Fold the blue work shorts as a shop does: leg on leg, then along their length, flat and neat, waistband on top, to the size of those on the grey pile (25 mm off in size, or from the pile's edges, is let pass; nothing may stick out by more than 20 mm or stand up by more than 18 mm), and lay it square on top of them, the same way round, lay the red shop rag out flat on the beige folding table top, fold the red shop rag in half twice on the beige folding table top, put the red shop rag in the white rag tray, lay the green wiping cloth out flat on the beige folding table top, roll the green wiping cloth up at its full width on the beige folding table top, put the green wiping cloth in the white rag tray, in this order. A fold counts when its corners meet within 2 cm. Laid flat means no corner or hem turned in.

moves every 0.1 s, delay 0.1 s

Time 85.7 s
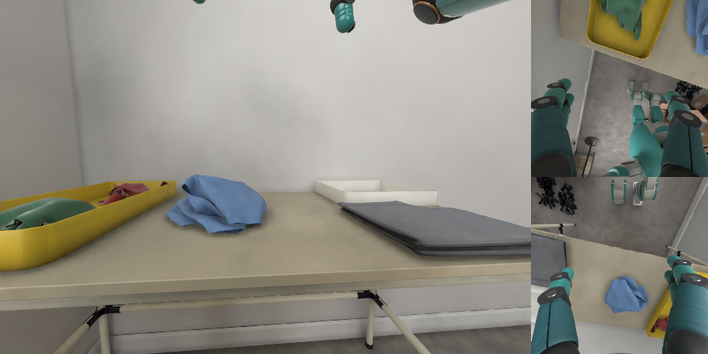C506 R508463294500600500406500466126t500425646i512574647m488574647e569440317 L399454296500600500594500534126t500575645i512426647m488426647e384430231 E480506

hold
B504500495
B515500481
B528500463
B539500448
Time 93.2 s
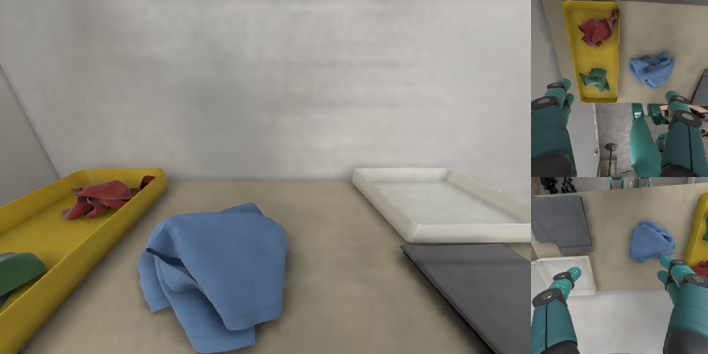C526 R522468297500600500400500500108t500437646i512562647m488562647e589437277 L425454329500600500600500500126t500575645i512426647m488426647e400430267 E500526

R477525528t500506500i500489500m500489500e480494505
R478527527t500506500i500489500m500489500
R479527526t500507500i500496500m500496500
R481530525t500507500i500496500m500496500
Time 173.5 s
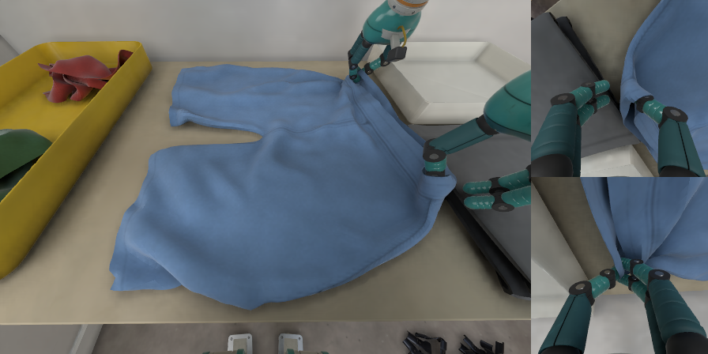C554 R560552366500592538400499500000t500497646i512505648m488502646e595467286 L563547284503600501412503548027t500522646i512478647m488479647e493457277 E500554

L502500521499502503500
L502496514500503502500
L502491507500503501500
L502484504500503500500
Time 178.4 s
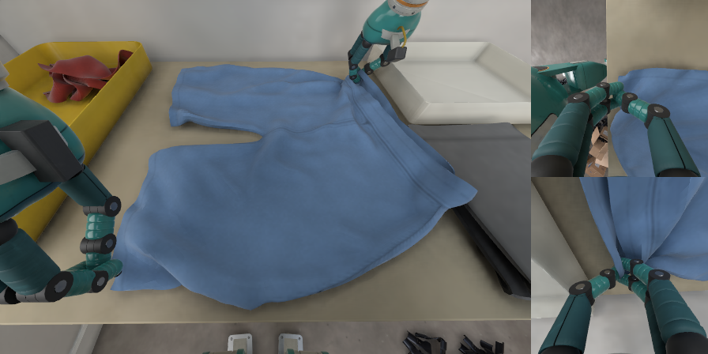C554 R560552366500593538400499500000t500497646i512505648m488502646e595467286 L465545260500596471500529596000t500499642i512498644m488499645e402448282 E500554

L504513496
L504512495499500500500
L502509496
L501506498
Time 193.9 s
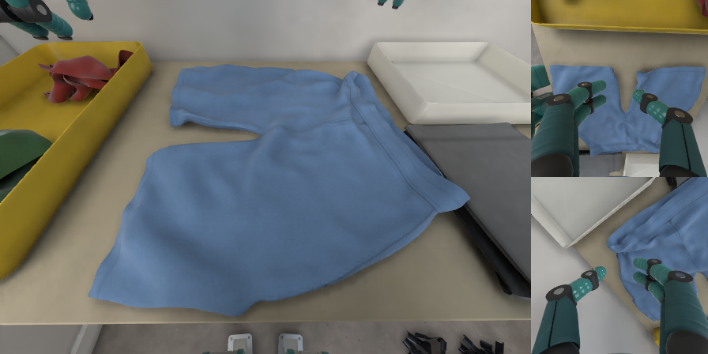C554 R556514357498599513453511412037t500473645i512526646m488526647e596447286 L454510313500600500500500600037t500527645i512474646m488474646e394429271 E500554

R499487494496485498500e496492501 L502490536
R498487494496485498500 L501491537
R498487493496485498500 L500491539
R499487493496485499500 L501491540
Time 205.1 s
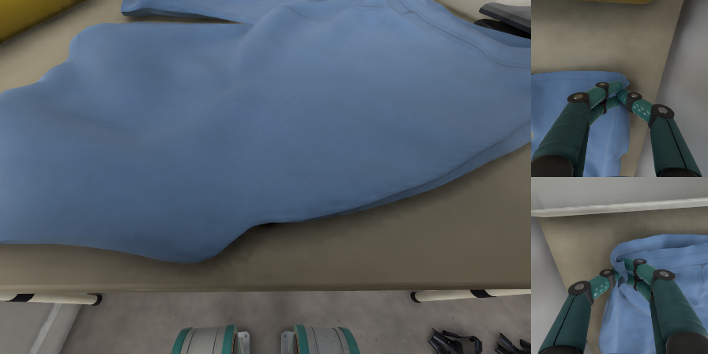C554 R554509373500600501500501400000t500497645i512508646m488509646e591460308 L452508383500600500498500600000t500506645i512496646m488494644e427451312 E500554

R502492501 L499491499
R501494500500499500500 L499494499
hold
hold
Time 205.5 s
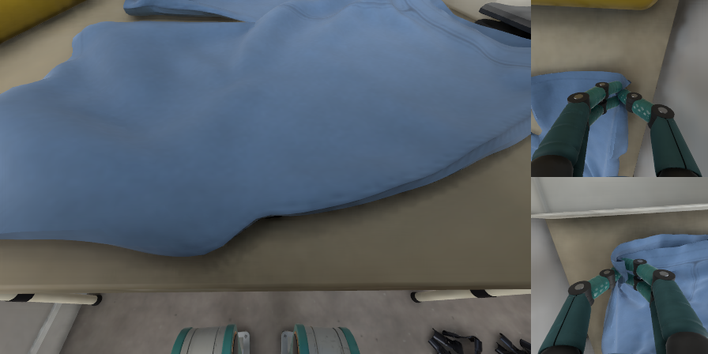C554 R554505373500600500501500400000t500497645i512508646m488509646e591458308 L452504382500600500498500600000t500506645i512496646m488494644e426449312 E500554

hold
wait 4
R501497499 L500495498
R501493497 L500489495
R500490494 L500483492
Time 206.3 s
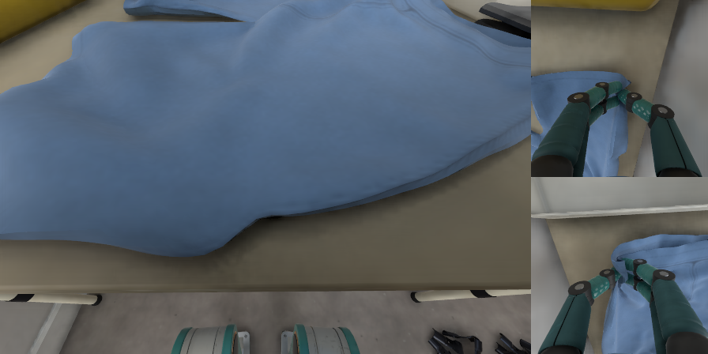C554 R555504373500600500501500400000t500497645i512508646m488509646e591458308 L452503382500600500498500600000t500506645i512496646m488494644e425449312 E500554

R500489492 L500481489
R501488491 L500478487
R500487490 L501476485499501500500
R501487489 L501476484
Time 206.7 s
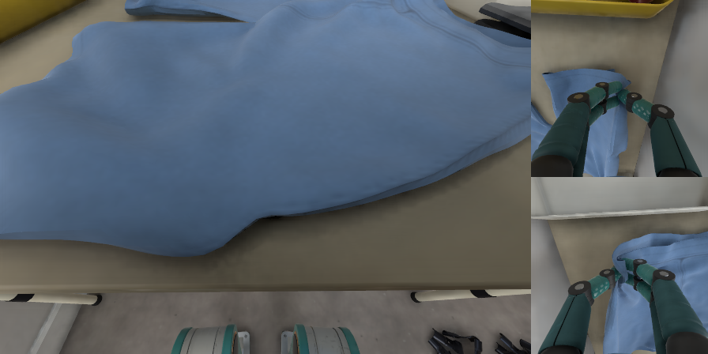C554 R555499369500600501501501400000t500497645i512508646m488509646e594456307 L452494376500600500498500600000t500506645i512496646m488494644e419444310 E500554

R501488489499501500500 L501478484
R501490489e507493496 L500480483
R501490489e509489495 L500483482
R500490488e510487495 L501484482
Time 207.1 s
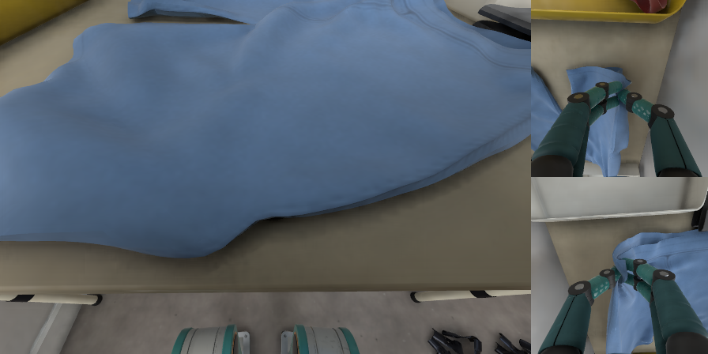C554 R555495364500600500500500400000t500497645i512508646m488509646e597454305 L452484369500600500499500600000t500506645i512496646m488494644e413440307 E500554

R501491487 L501486481
R501491486 L501485480
R501492485 L501486480
R502494485e510491493 L501488478
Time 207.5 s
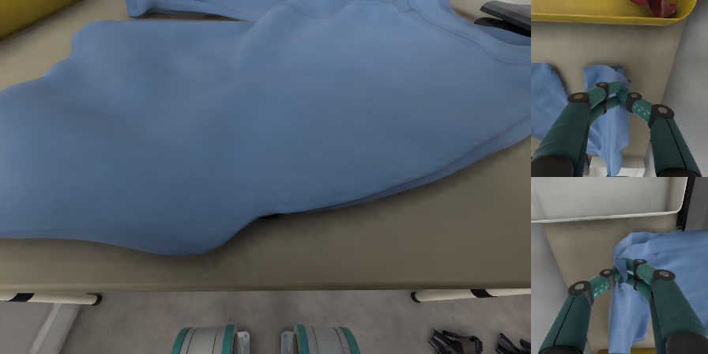C554 R555490358500600500500500400000t500497645i512508646m488509646e601450303 L453477360500600500499500600000t500506645i512496646m488494644e408436304 E500554

R501493486e510486492 L501488477
R501493485 L502489476
R502494483 L502490474
R502494483 L502490473
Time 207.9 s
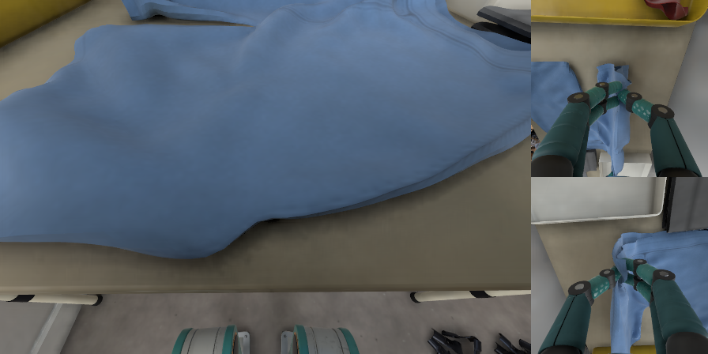C554 R556488351500600500501500400000t500497645i512508646m488509646e606447300 L453473350500600500499500600000t500506645i512496646m488494644e402434300 E500554

R502495482 L502492472
R502496483 L501494473
R502497485 L500495476
R501498487 L500496481
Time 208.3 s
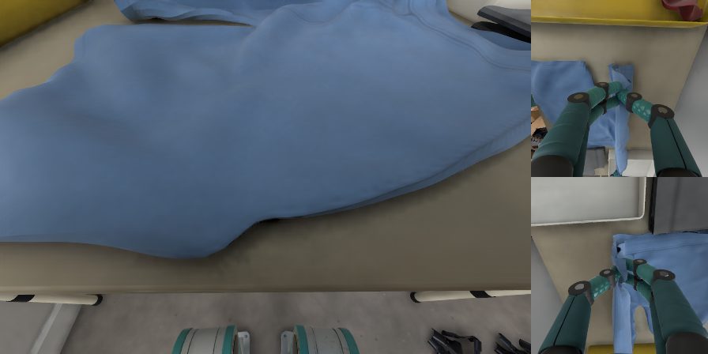C554 R556486344500600500500500400000t500497645i512508646m488509646e610446296 L454470338500600500499500600000t500506645i512496646m488494644e397433296 E500554

R501499491 L499497486
R501499495 L499499493
L500500498
hold
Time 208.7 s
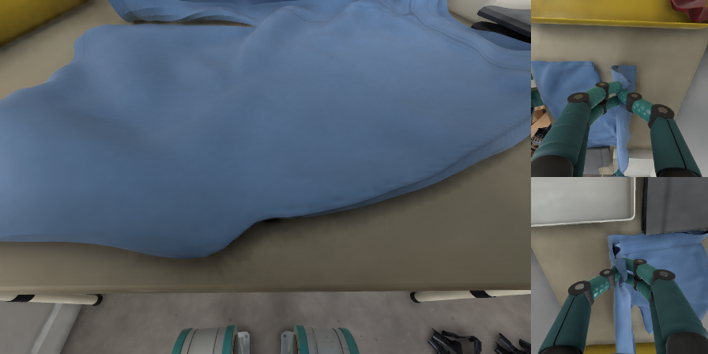C554 R557485340500600500500500400000t500497645i512508646m488509646e613446294 L454469333500600500499500600000t500506645i512496646m488494644e394432294 E500554

hold
hold
R500501500
Re499496500 L500501500
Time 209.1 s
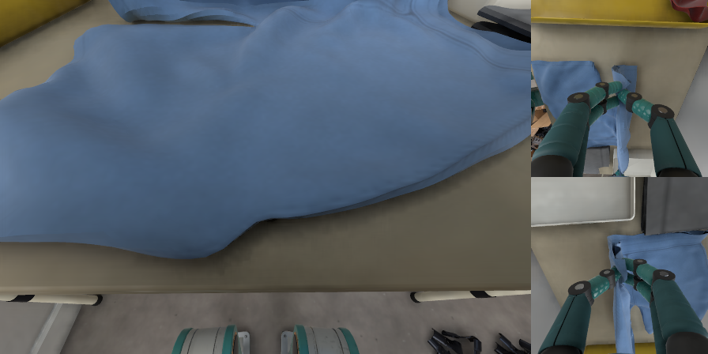C554 R557485340500600500500500400000t500497645i512508646m488509646e613446294 L454469333500600499499501600000t500506645i512496646m488494644e394432294 E500554

Re500494499 Le499495498
R500500500e500492498 Le499492497
R500501500e500492498 L499500500e499491498
Re500491497 Le499491498
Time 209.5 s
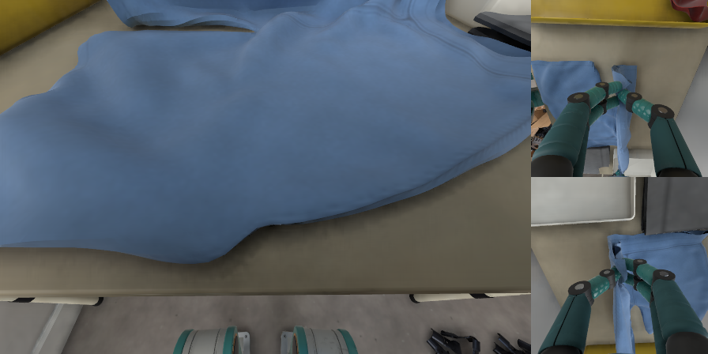C554 R557487340500600500500500400000t500497645i512508646m488509646e613445294 L454471333500600499499501600000t500506645i512496646m488494644e394431293 E500554

Re500488496 L500501501e499488497
R500503500e499488497 L500503500e499487496
Re499488496 Le500486496
Re498486495 Le500485495
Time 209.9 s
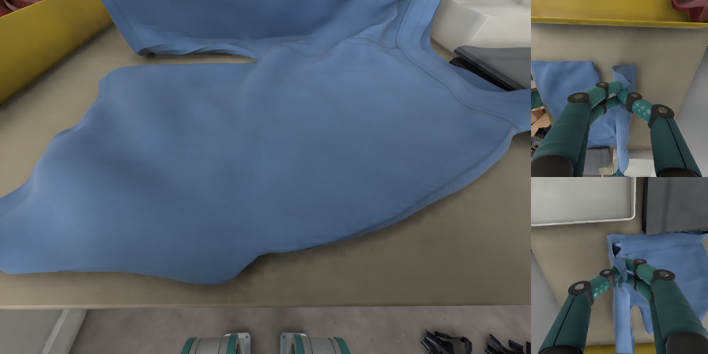C555 R555495338500600500500500400000t500497645i512508646m488509646e611448289 L453479331500600499499501600000t500506645i512496646m488494644e392434290 E500554

R501500500500500500500e497483494 L500500500500500500500e501482494
Re496484494 Le502482494
Re495484494 Le503483493
R500501500e494484493 Le504484493
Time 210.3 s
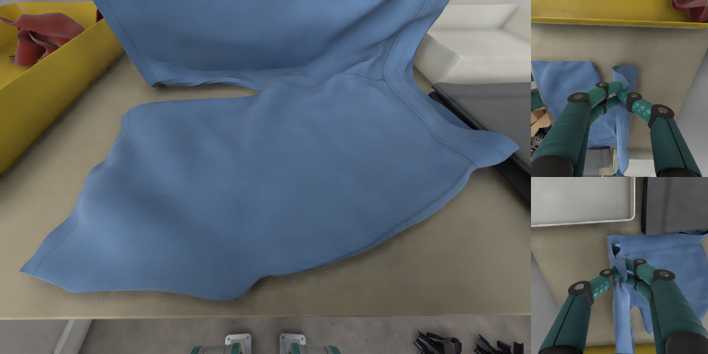C554 R556506338500600499501499400000t500497645i512508646m488509646e611452288 L453489329500600499498501600000t500506645i512496646m488494644e394437286 E500554

Re493485493 L499500500e504485492
Re493488493 Le505486492
R500500500e493490493 L500500500e505488492
R500499500e494491494 L500499500e505490493
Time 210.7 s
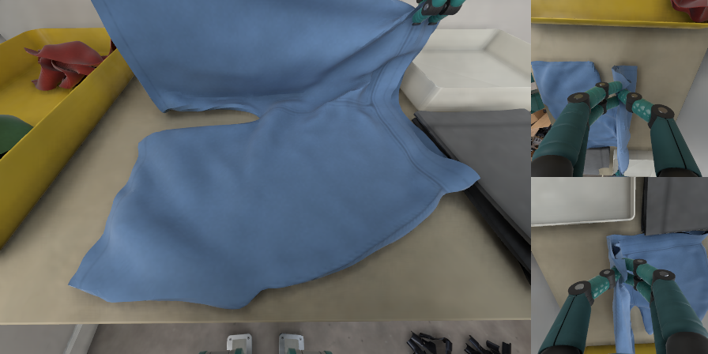C554 R558521337500600499501499400000t500497645i512508646m488509646e610461284 L455505329500600499498501600000t500506645i512496646m488494644e397446282 E500554

R500498500e495492494 L500499499e504492494
L500498500
Re498496497 L500497500501500500500e501496497
L499500500
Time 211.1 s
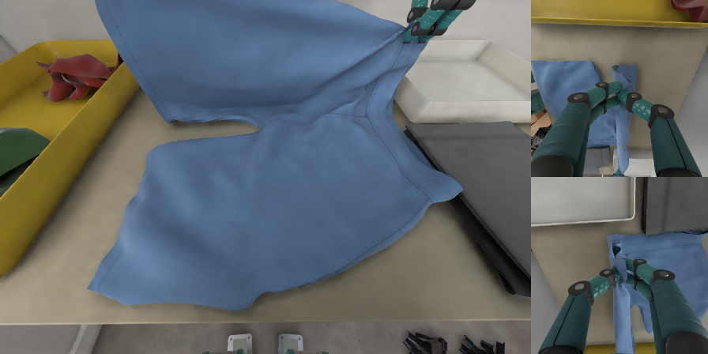C554 R559523336500600499500499400000t500497645i512508646m488509646e608459280 L457506329500600499500501600000t500506645i512496646m488494644e400444281 E500554

hold
hold
hold
L500497500
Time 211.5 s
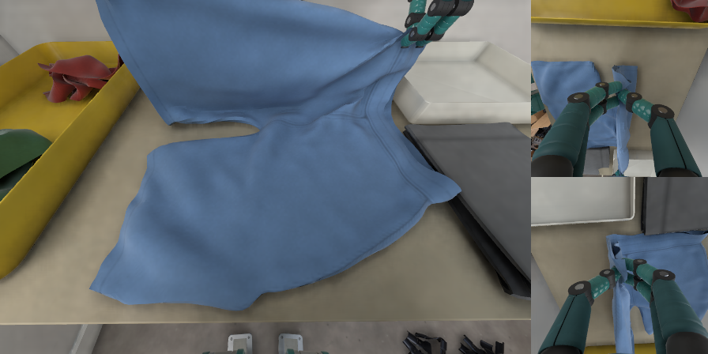C554 R559523336500600499500499400000t500497645i512508646m488509646e608459280 L457507329500600499500501600000t500506645i512496646m488494644e401444281 E500554

hold
hold
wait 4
R500498500 L500495499
R500497500 L501490499
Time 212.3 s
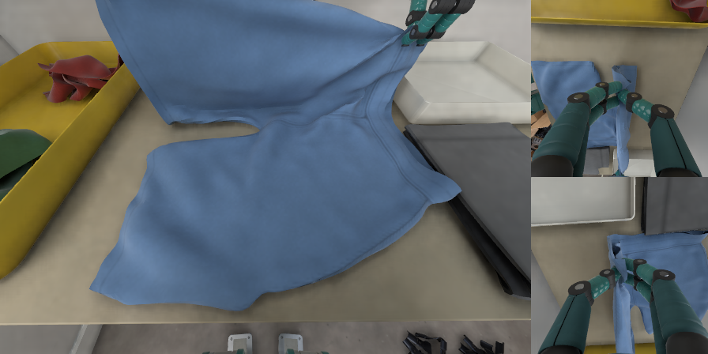C554 R559523336500600499500499400000t500497645i512508646m488509646e608459279 L457506329500600500500500600000t500506645i512496646m488494644e400444280 E500554

R500495500 L502485499
R500493499501500500500 L502483499
R501493499 L502482498
R501494499 L502482498
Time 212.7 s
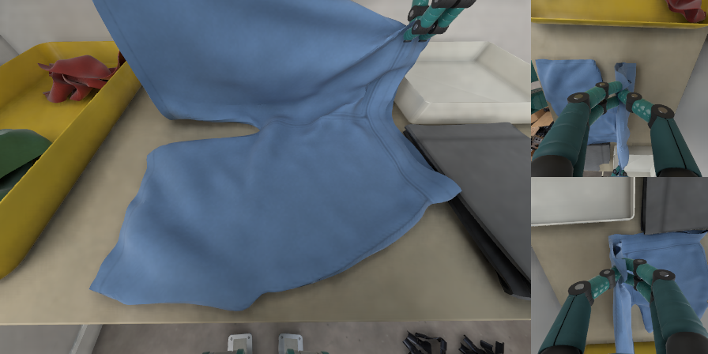C554 R559521336500600500500500400000t500497645i512508646m488509646e608458279 L458501329500600500500500600000t500506645i512496646m488494644e401442280 E500554

R500495499500499500500 L501485498
R500496500 L500490498
L500494499
hold
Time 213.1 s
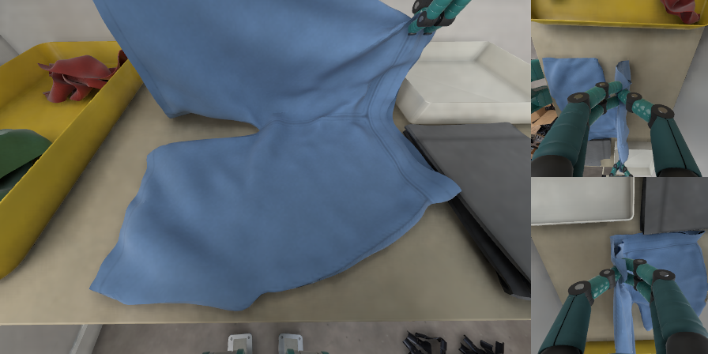C554 R559519335500600500501500400000t500497645i512508646m488509646e609457279 L458495328500600500500500600000t500506645i512496646m488494644e401439280 E500554

hold
hold
hold
B495500500
B482500500
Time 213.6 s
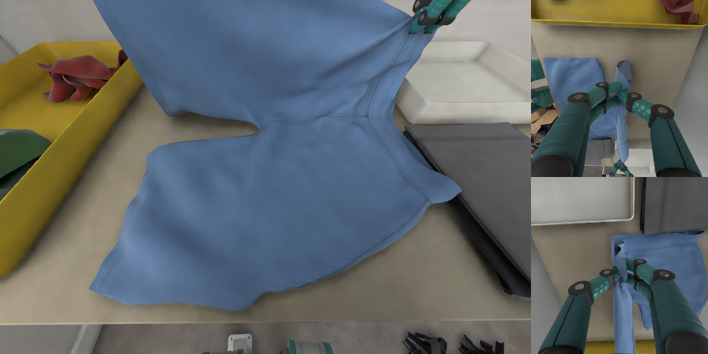C554 R559519336500600500500500400000t500497645i512508646m488509646e609457279 L458494328500600500500500600000t500506645i512496646m488494644e401439280 E500554

B467500500
B456500500
B453500500
B459500500
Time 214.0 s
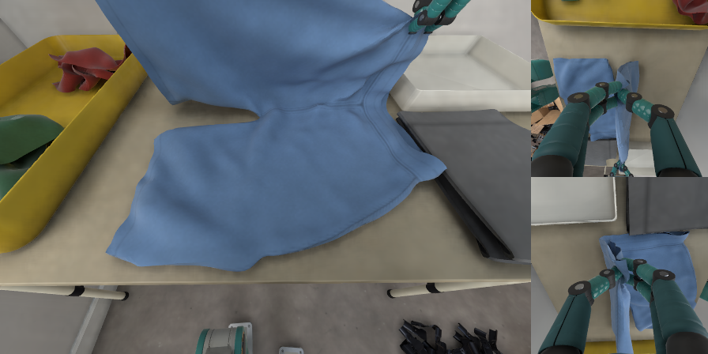C555 R556522331500600500500500400000t500497645i512508646m488509646e605460274 L455497324500600499500501600000t500506645i512496646m488494644e398442276 E500554

B473500500
hold
hold
L500501505500500499500
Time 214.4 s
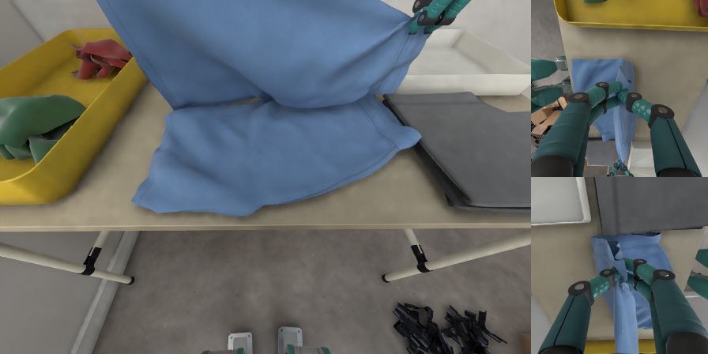C554 R555523338500600501501501400000t500497645i512508646m488509646e604462283 L454499330500600500500500600000t500506645i512496646m488494644e397443283 E500554

hold
hold
hold
hold
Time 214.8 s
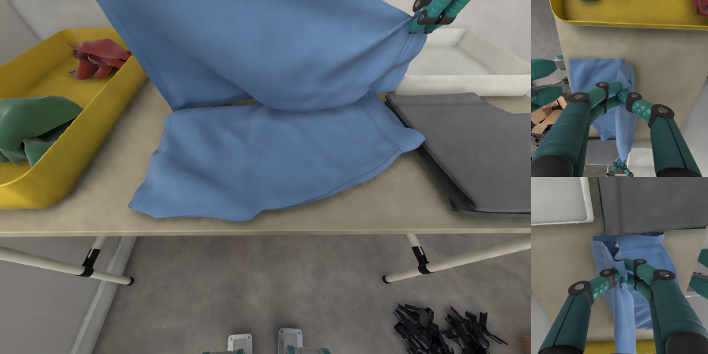C554 R556522334500600500501500400000t500497645i512508646m488509646e606460278 L455497326500600500499500600000t500506645i512496646m488494644e398442277 E500554

hold
hold
hold
L500500499
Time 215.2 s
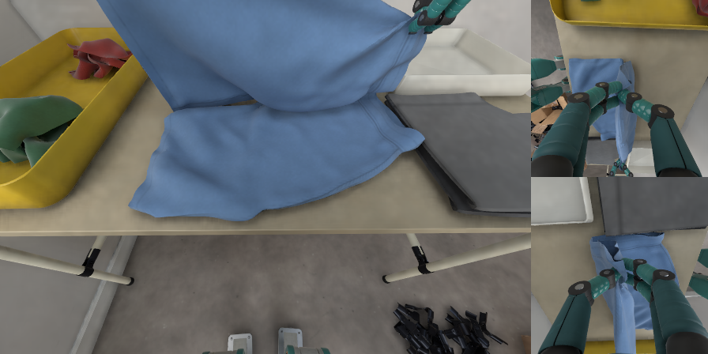C554 R557522334500600500501500400000t500497645i512508646m488509646e606460278 L455498326500600500499500600000t500506645i512496646m488494644e398442277 E500554

hold
R500501500
R500502498 L500501497
R501504495 L500503492
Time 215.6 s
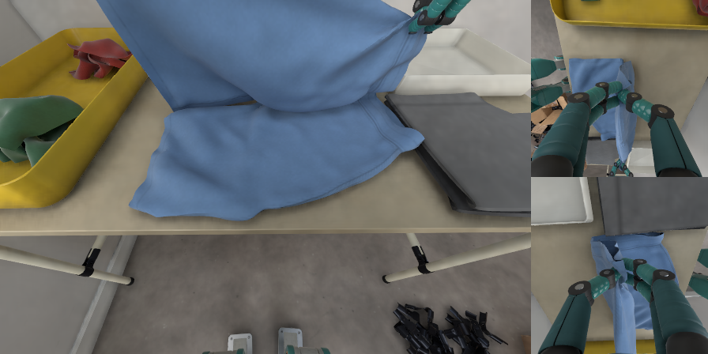C554 R556522334500600500501500400000t500497645i512508646m488509646e606461278 L455498326500600500499500600000t500506645i512496646m488494644e398442277 E500554

R501506491501500500500 L500507487
R501508488502500500500 L501510483
R502509487502500500500 L501513480
R502511485502500500500 L501514478
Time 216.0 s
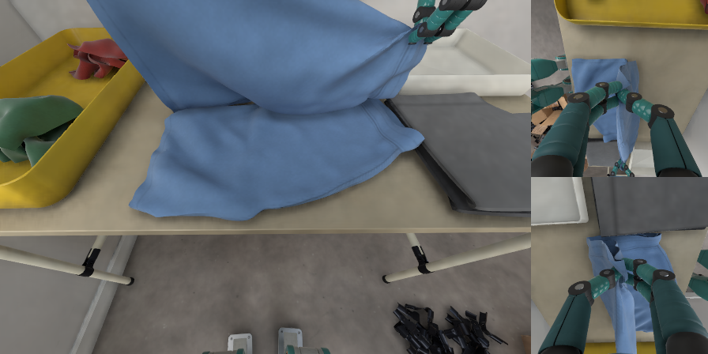C554 R557525331500600502501502400000t500497645i512508646m488509646e609462276 L456501321500600500499500600000t500506645i512496646m488494644e396443276 E500554

R501512485 L501515477
R501511486501500500500 L501515478
R500511487502500500500 L500517479
R500510488 L500517479
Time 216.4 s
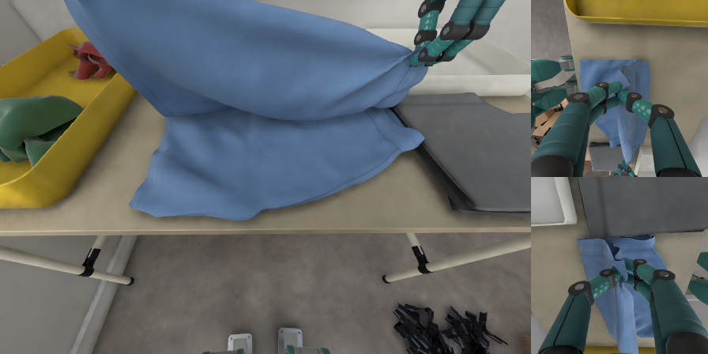C555 R555531328500600504501504400000t500497645i512508646m488509646e611465276 L455509315500600500500500600000t500506645i512496646m488494644e390446278 E500554

R501510488502500500500 L501517480
R501509489 L501517481
R501510489502501500500 L501518481
R500510490 L501518481
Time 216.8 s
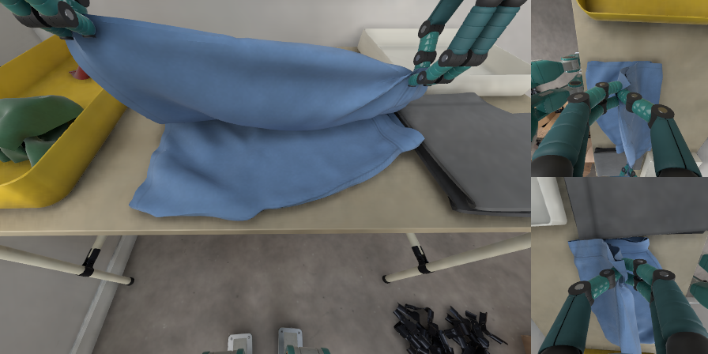C555 R556535323500600507501507400000t500497645i512508646m488509646e614466273 L455516306500600500500500600000t500506645i512496646m488494644e387449276 E500554

R500510490502500500500 L500519482
R500510490502500500500 L500519483
R500509491503500500500 L501520483e499506500
R501509492 L501521483
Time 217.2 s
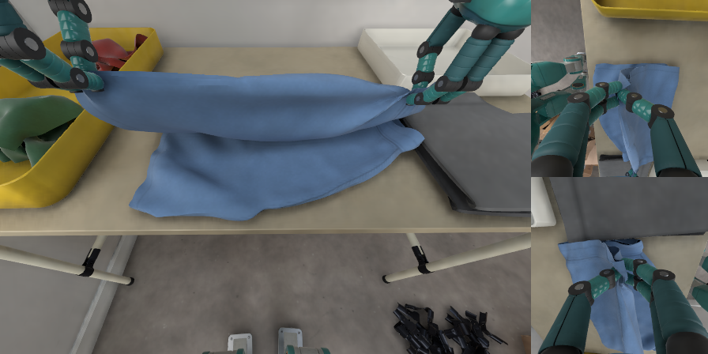C554 R557539315500599510501510401000t500497645i512508646m488509646e618467268 L457524294500600500499500600000t500506645i512496646m488494644e387452270 E500554

R501509492502500500500 L501521484
R501508493503500501500 L500522484
R501508493 L500522485
R501508494502500500500 L500521487
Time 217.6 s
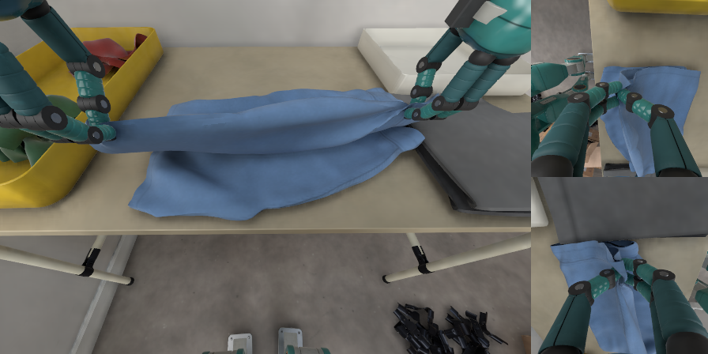C554 R558542312499599515501515401000t500497645i512508646m488509646e620468265 L457533287500600500499500600000t500506645i512496646m488494644e386456270 E500554

R500507497 L500517490
R500505498501500500500 L500512492
R500502499 L500507495
R501501499
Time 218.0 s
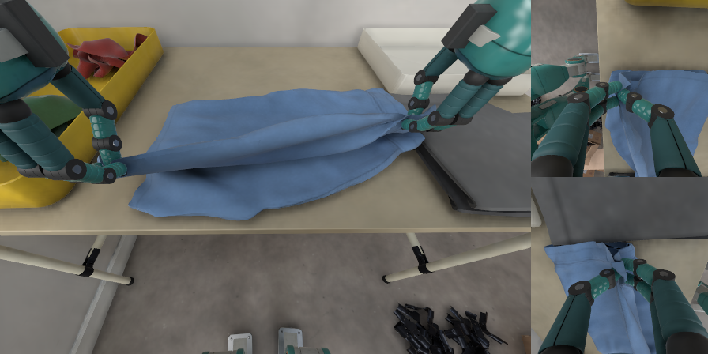C555 R556547314499599517500517401000t500497645i512508646m488509646e619471268 L456542286500600500500500600000t500506645i512496646m488494644e384462275 E500554

hold
L500500500
hold
hold
R500500500502500500500 L500500500501500501500
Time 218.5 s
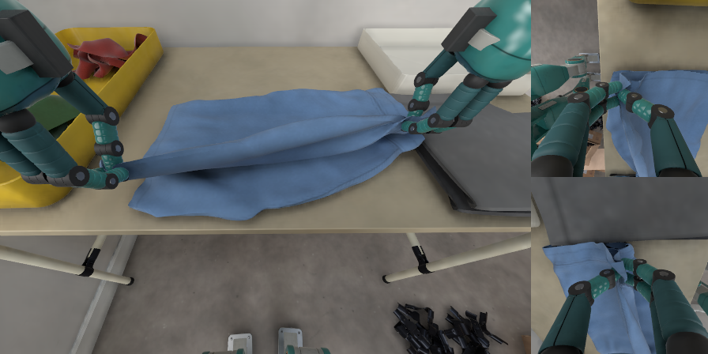C555 R556547313499599517500517401000t500497645i512508646m488509646e619471267 L456543286500600500500500600000t500506645i512496646m488494644e384463275 E500554

R500500499504500500500 L500501500503500501500
R500500498507500500500 L500503498505500500500
R500501498509500500500 L500504497507500500500
R500503498510500500500 L500505497509499500500
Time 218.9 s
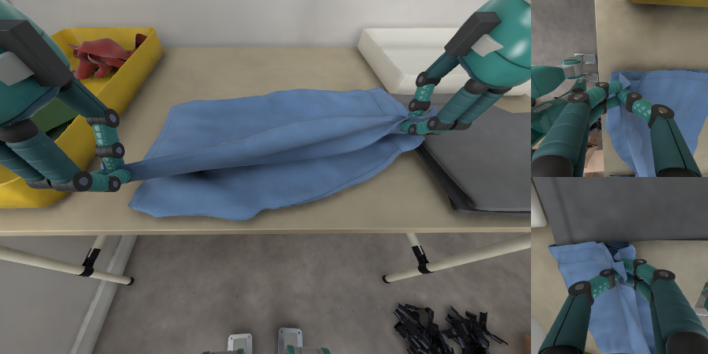C554 R558546309499597525501525403000t500497645i512508646m488509646e622470263 L458542282500600506499494600000t500506645i512496646m488494644e386462271 E500554

R500503498512500500500 L500507497509499500500
R500503498512500500500 L500508497509500501500
R500504498512500500500 L500508497510500501500
R500505498512500500500 L501508497510500500500e503511500
